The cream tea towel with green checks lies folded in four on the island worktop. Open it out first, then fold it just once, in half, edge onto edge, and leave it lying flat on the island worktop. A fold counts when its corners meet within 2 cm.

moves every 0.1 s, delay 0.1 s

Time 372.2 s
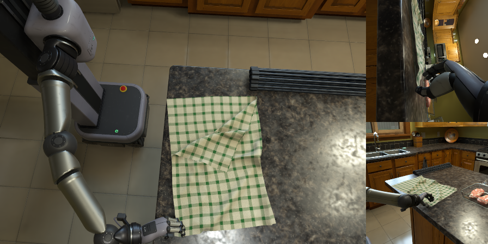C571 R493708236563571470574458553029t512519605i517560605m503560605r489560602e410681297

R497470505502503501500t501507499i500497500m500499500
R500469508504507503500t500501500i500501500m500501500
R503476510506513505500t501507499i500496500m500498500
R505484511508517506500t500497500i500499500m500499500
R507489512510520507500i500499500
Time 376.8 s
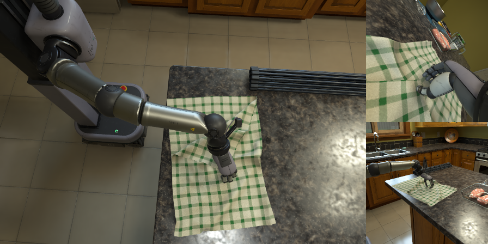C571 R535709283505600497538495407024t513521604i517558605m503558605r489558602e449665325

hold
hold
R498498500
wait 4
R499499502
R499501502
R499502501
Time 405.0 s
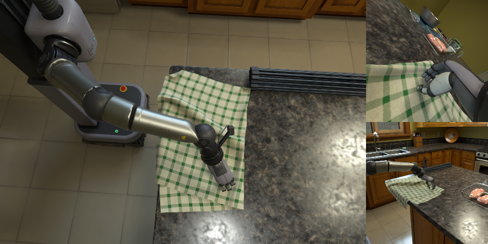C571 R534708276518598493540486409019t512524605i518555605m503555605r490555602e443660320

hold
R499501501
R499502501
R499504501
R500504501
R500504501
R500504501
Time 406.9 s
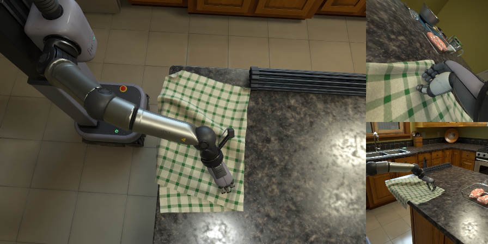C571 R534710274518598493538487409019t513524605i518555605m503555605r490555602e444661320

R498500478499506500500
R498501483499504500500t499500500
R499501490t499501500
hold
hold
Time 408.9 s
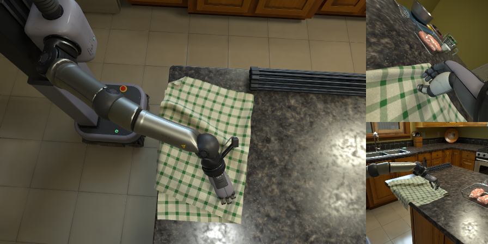C571 R533705266518598491532486406018t512524604i518555605m503555605r490555602e448665323

R499499501
R498499501500501500500t500495500i500504500m500504500r500505500
R495499499501503501500t500491500i500508500m500509500r500509500
R490498498501506501500t500491500i500508500
R482497495502511503500
R474497492503515504500r500502500
R468497489504519505500
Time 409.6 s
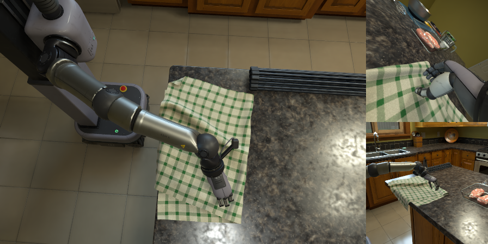C571 R531705265516598492527487404035t512516605i518563605m503563606r490563602e447665322

R466496488505521505500
R465497487505522506500
R467499489504522506500
R473505491503517505500
R480510495502511503500
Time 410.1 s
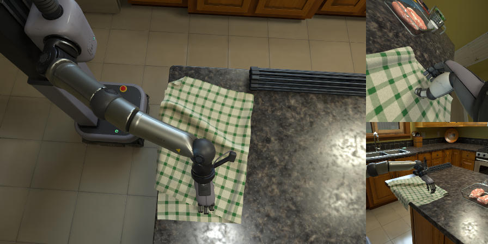C571 R517704260507600495499495400036t512515604i518564605m503564606r490564602e447665322

R488512497501506502500
R493511499
R497507501
hold
hold
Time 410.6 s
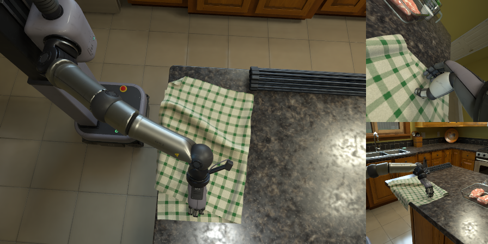C571 R512709258503600496489497401036t512515604i518564605m503564606r490564602e446666321

hold
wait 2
R499500501
R499502501
R499503501
R499503501
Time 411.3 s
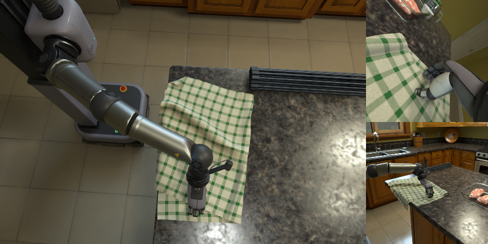C571 R512710258503600496489496401036t512515604i518564605m503564606r490564602e446665320

R499502501
R499502501
R499503501
R499504501
R499499501
hold
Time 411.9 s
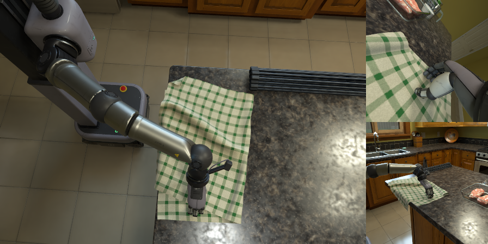C571 R512711258503600496489496401036t513515604i518564605m503564606r490564602e446666320

R500499500
hold
hold
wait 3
Rt500503500i500497500m500497500r500497500
R500500502t501509499i500495500m500497499r500494500
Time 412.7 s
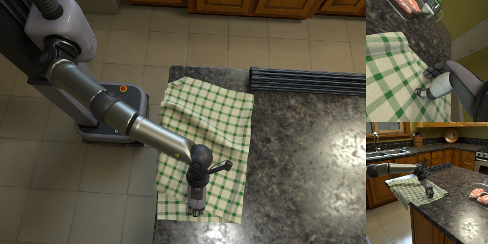C571 R512710258503600496489497401036t513515604i518564605m503564606r490564602e446666320

R500500503t500503500i500498500m500497500r500497500
R500500504t500506499i500497499m500498499r500495500
R500499504t502520494i500489497m500493498r500496500
R500500505t504534486i499480494m500489497
R500499505t505536482i499479493m500487496r500497500
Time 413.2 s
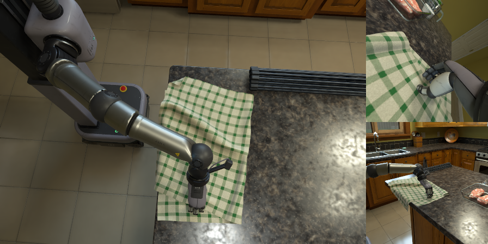C571 R512711259503600496489497401016t513528602i518554604m503558604r490557602e446665320

R499499505t503525486i499484494m501489497r500496500
R499499505t502516491i500486494m501492498r500494500
R499500505t503516491i500484493m500494499r500494500
R500500505t499485508i501505503m499504504r500497500
R500499505t499489508i499502503m499502504r500494500
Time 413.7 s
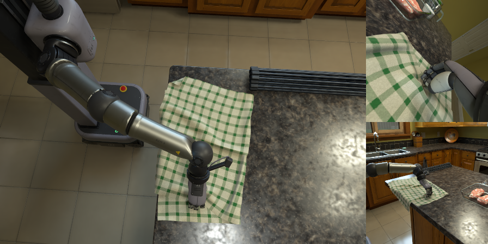C571 R512711261503600496489496401000t514546597i520547603m504545602r490550602e445664320

R500499504t499490507i498501502m500501503r500494500
R499500503t500498503i499497501m500497501
Rt500503501i499495500m500495500r500494499
Rt500503501i499495500m500495500r500494500
Rt499504500i500493500m500494500
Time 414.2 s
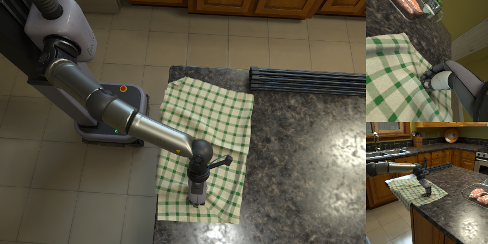C571 R513711262503600496489496401000t513537605i518547606m503546606r489542602e445663320

Ri500494499m501493499
Ri500493498m501493499
Ri500493498m500497499
Rt502520493i499490496m500494497
Rt505535482i498482491m501490494
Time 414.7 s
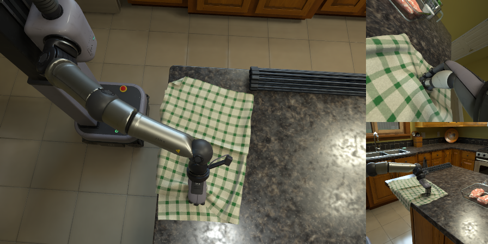C571 R512710262503600496489496401000t512536606i519543606m503542606r490539603e445663320

Rt508544470i496475486m502486491
Rm502488492
Rt509536474
R500498501t508530477m501493495
R501496501t508525480i497478487
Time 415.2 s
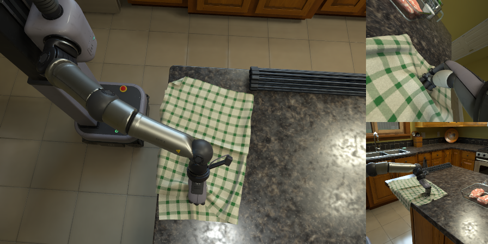C571 R512711262503600496489496401000t511554599i518541605m504534601r490539603e445663320

R503493501
R504489501
R505485501
R504485501
R504487501
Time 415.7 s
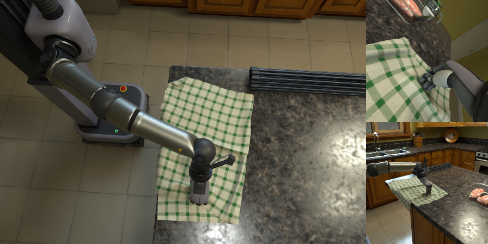C571 R514707262503600496489496401000t511554599i518539604m504533601r490539603e447664322

hold
hold
R499497501t501483506i500503500m499508504r500503500
hold
Rt500484506i501502499m499508504
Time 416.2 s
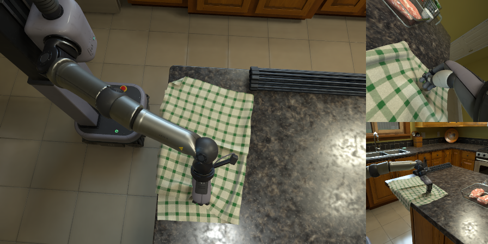C571 R515705262503600496489497401000t511551600i518541604m504534601r490540602e449666324

Rt501496502i500496497m499505502r500502500
Rt500492504i501499499m498507503
Rt499491504i501500500
Rt499488505i501502502m498507503
Rt498488504
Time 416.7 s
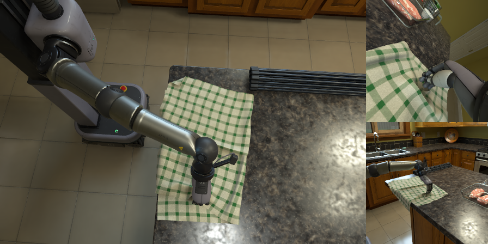C571 R515705262503600496489496401000t512548602i520541604m503537602r490542602e449666324

Rt498488504i501502501
Rm499506502
hold
Rt497489503
Rt497490503m500505503
Ri501501501
hold
Rt496490503
hold
Rt495490503i501501501
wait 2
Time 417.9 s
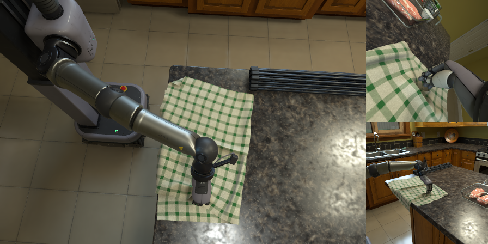C571 R515705262503600496489496401000t513547602i522541605m504538602r490542603e449666324

Rt495489502i500501500
Ri500501500
hold
Rt495494502i501499500m499504502
Rt495494502
R499497504500502500500t495491503i502502501m499508503r500503500
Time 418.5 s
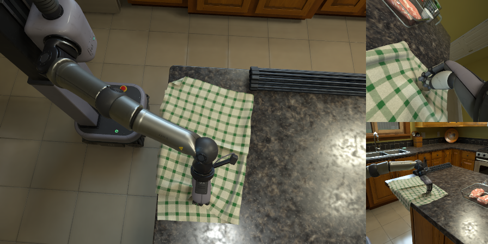C571 R515705262503600496489496401000t513546601i522541605m504537601r490542603e449666324

R499494509500506500500t495478504i501513502m499518504r499511501
R500492513501509500500t495470504i501525502m499528504r500521501
R500491515501511499500t495467502i500526500m499529502r500522500
R499493513501509499500t499477500i499519499m501519500r501515499
R499495509t501487499i498509499r500510499
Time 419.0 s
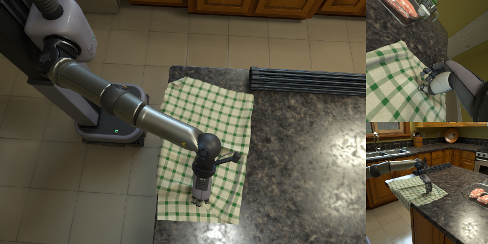C571 R515703265503600497480497402027t508522605i524561607m502561605r489560603e452669327

Ri497504499
Rt502497499
Rt502499500i497500500
Ri498500500
hold
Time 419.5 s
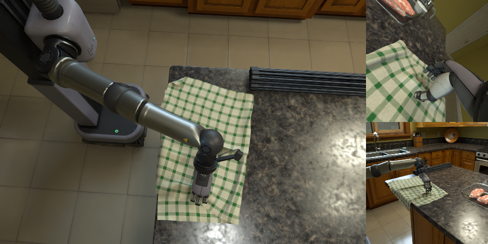C571 R515702267503600497476498403049t510509604i520570605m503570604r489570602e453669329

Rt501500500i499500500m500500501
hold
hold
Rt501500500i499500500
hold
R498498501
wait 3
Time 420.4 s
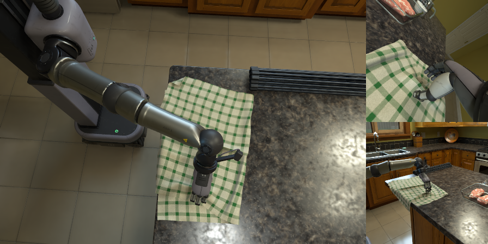C571 R515702267503600497476498403049t512509604i518570605m503570605r489570602e453668328

hold
R499502500
R499505499499500501500
R499511498
R500514497
R500515498
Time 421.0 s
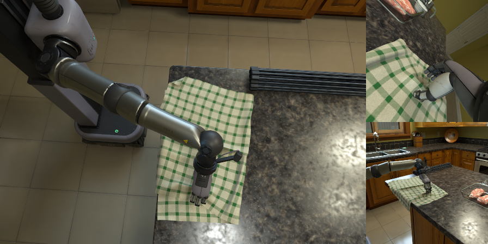C571 R515704266502600496476497403049t512509604i518570605m503570605r489570602e453670328

R499514499
R499510500
R499506500
R499503501
hold
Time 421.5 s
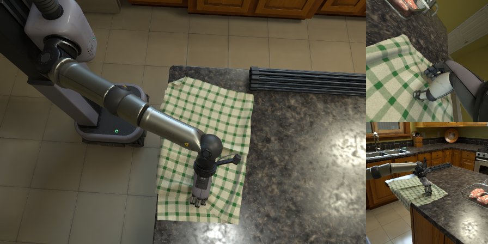C571 R515709265502600496476497403049t512509604i518570605m503570605r489570602e453671327

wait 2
Rt501504500i500496500m500496500r500496500
Rt501505500i500495500m500495500r500495500
Ri500495500m500495500r500495500
Rt500505500i500495500m500495500r500495500
R499499501t500504500i500495500m500495500r500494500
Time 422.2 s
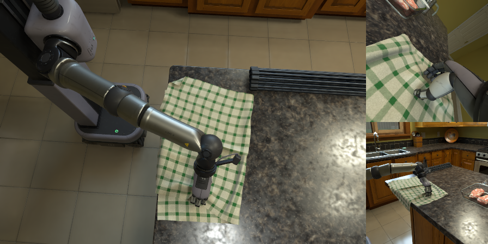C571 R515710265502600496476497403041t513512604i518566605m503566605r489566603e453671327

Rt500504500i500495500m500495500r500494500
Rt500504500i500494500m500495500r500494500
Rt500504500i500494500m500495500r500494500
Rt500504500i500494500m500495500r500494500
Rt500504500i500494500m500495500r500494500
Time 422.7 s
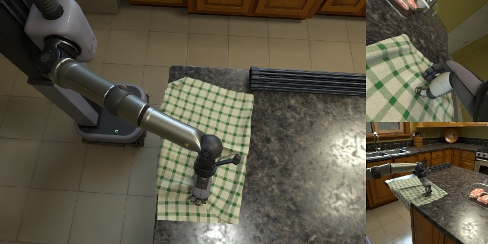C571 R515710265502600496476497403028t513518604i518558606m503559605r489557603e453672327

Rt500504500i500494500m500495500r500494500
Rt500505500i500494500m500495500r500494500
Rt500505500i500494500m500495500r500494499
Rt500505500i500494500m500495500r500494499
Rt500505500i500494500m500494500r500494500
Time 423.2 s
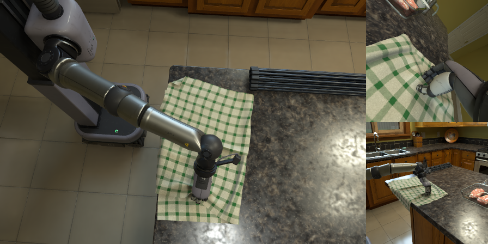C571 R515710265502600496476497403014t513524605i518549606m504551606r489548603e453672327

Rt500505500i500493499m500494500r500495500
Rt499505500i500493499m500494500r500495500
Rt499505500i500494498m500494500r500495500
Rt500506500m500494500
Rt500508499m500495499
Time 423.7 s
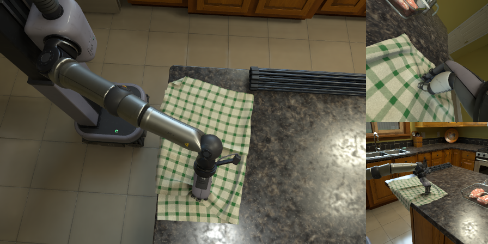C571 R515710265502600496476497403000t512529605i518541605m503543606r489541602e453672327

Rt502519493i499490496m500495497
Rt505535483i497482491m501490494
Rt507545471i495476485m502487491
Rt507543472i493478487
Ri495477485
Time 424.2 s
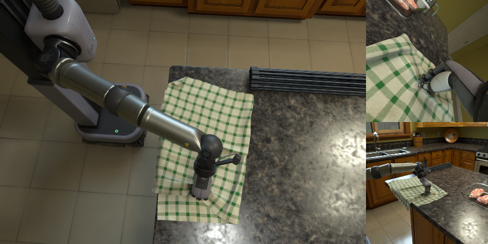C571 R515710265502600496476497403000t512532605i519539604m503539605r489539603e453671327

Rm502488493
hold
hold
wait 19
R500496501499500499500
R502493500499499498500
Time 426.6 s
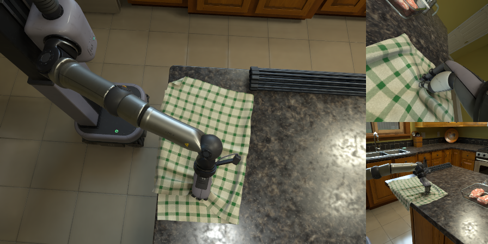C571 R515710265502600496476497403000t512533605i518540605m503539605r489539603e453671327

R506488500498498497500
R509483499496496496500
R510481500495496496500
R510480500495496495500e504499505
R507483500496497496500e505505506
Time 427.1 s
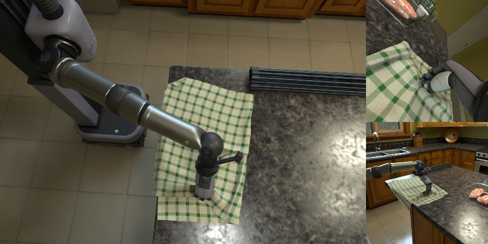C571 R518705264506600493479494402000t512533605i518540605m503539605r489539603e454672329

R506486500497497497500e505509507
R503491500498498498500e505508505
R501495501
hold
hold
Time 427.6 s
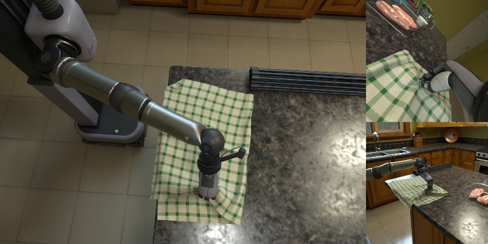C571 R521701264511599489482491402000t511533605i518540605m503539605r489539603e456674331

R499499501
hold
hold
hold
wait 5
R501495500498499498500e488475488
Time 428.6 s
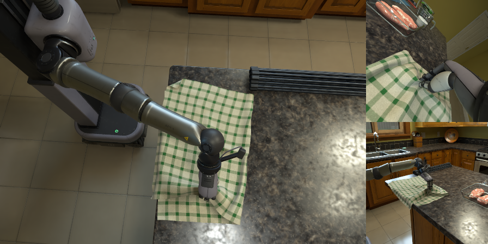C571 R521701264511599489482491402000t511533605i518540605m503539605r489539603e456674331

R500494501496498496500e475455479
R499491502494497493500e466447477
R498489503491495490500
R501487503489493487500
R504485502489492486500
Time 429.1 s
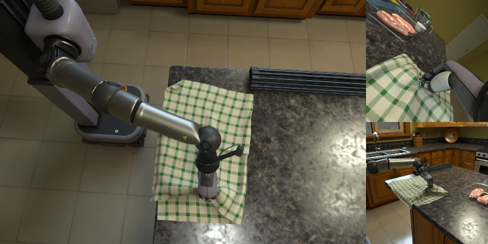C571 R522698263518597483484486402000t511533605i518540605m503539605r489539603e447659325

R508483501489491485500
R511481499490490485500
R515482498490489486500i496476485
R518485497491489487500m502487492
R522488496492490488500
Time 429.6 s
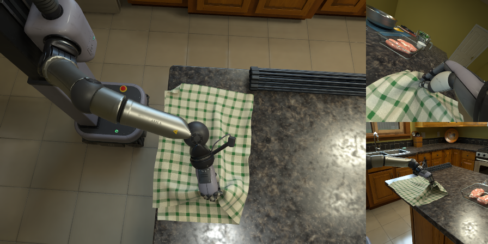C571 R526691263540587472493473404000t511533605i518540605m503539605r489539603e438650322

R523491496494491490500
R520494497495492492500
R515496498496494494500
R508497499
R503497500499498498500
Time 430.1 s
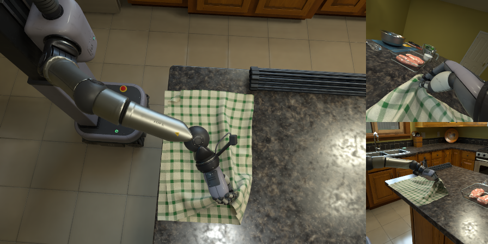C571 R535688261555579471500465406000t511533605i518539605m503540605r489539603e440652322

hold
hold
hold
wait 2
R502500500
R504502499499499499500
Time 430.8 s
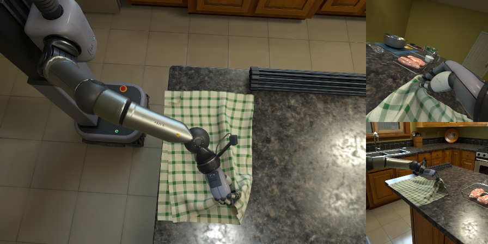C571 R536687261556577471502464407000t511533605i518539605m503540605r489539603e441652322

R509506498498497498500
R512508496497496497500
R514511495497495496500
R515513494497495496500
R514516493498495497500
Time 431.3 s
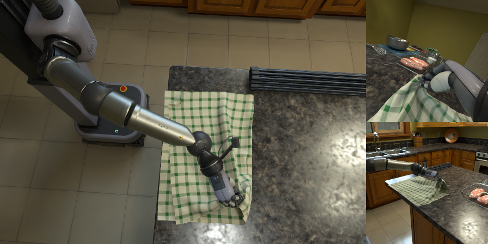C571 R540690259559575472504462408000t511533605i518539605m503540605r489539603e444657322

R512517493498496499500
R509518493498496500500
R507518494498497501500
R505514495
R504510497499498500500
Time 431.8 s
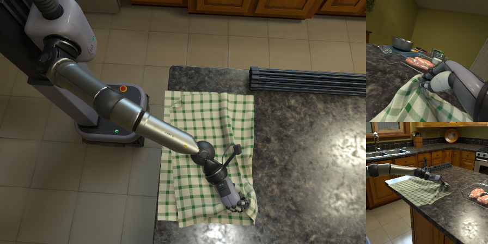C571 R545698256562574473509460409000t511533605i518539605m503540605r489539603e449667323

hold
hold
hold
hold
hold
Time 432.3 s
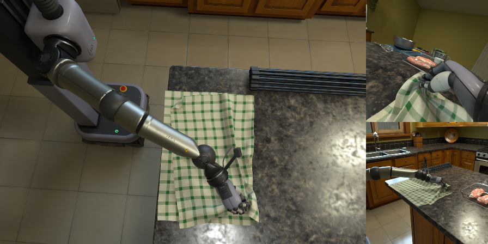C571 R546701255562574474511459409000t511533605i518539605m503540605r489539603e450671323

hold
R499499501
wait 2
R499500501
R500502501
R500506501500500501500
R500509501
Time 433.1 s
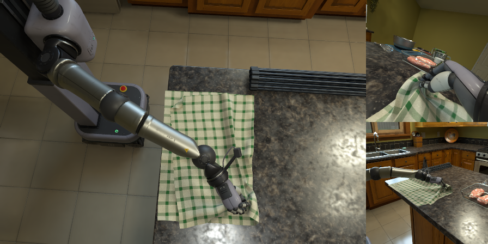C571 R547701255562574474511459409000t511533605i518539605m503540605r489539603e450672323

R500511501
R500510501500500501500
R500508502
R500505502
R499502501
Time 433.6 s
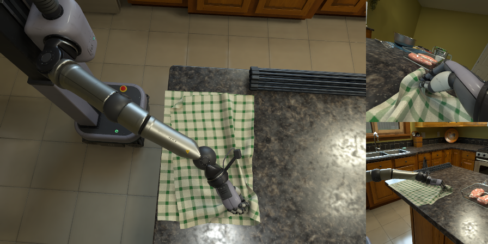C571 R547706255561575474511459409000t511533605i518539605m503540605r489539603e451675324

hold
hold
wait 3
Rt507538476i496479487m501489493r500501500
Rt504519490i499496497m500502498r499511501
Rt502493499i500518502m500516500r498523502
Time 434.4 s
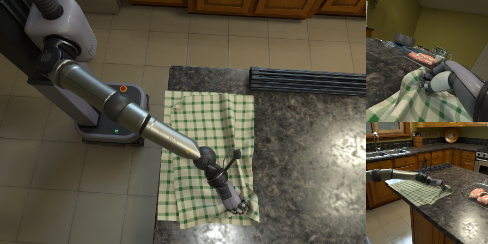C571 R547706255561575474511459409000t511533605i518539605m504540605r489539602e452676324

Rt501480500i501525501m500524500r500522500
Rt502476501i499522500m500523500r501519499
Rt500481501i499516499m500514500
Rt500493500i499506499m500505500r501505499
Ri500502500
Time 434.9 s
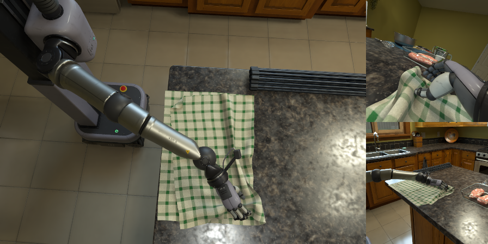C571 R547706255561575474511459409041t512513605i518565605m503566605r489566603e452676324

hold
Ri500499500
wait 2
R497493503
R494486504
R487476504
R480471502500500501500e478460488
